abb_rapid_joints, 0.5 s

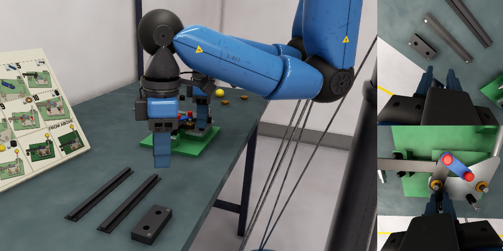R joints -46 1 101 0 -102 30, 333 43 65, 0 0 -100, 27 -96 0, 14. L joints 35 -15 125 0 -110 -1, 287 361 115, 0 0 -100, 57 -82 0, 32. Torso joints 819. Base. Camera 36 795 379, 38 -85 -37, -91 -42 3
T_ROB_R: MoveAbsJ [-45.6,1.0,100.7,0.2,-101.6,29.9], vmax, fine, tool0;
T_ROB_R: g_MoveTo 14.2;
T_ROB_L: MoveAbsJ [35.2,-15.1,125.4,0.1,-110.0,-0.5], vmax, fine, tool0;
T_ROB_L: g_MoveTo 32.2;
Set_torso [818.6];
Set_base [0.0,0.0,0.0];

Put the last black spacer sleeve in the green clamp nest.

T_ROB_R: g_MoveTo 29.2;
Set_base [-0.1,0.0,0.0];
